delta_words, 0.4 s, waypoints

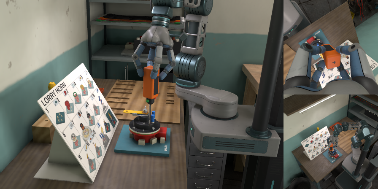R 40 290 949, -15 95 -28, -98 -18 -11, 49, tips 0 -34 156, 34 0 157, 0 34 157, -35 0 157. Base. Camera 582, 1 36 93, 100 -2 0

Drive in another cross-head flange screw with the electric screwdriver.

R right 15 away 8 tipaway 0 close 15t500528487i454501470m498453468r547501469 B500500500
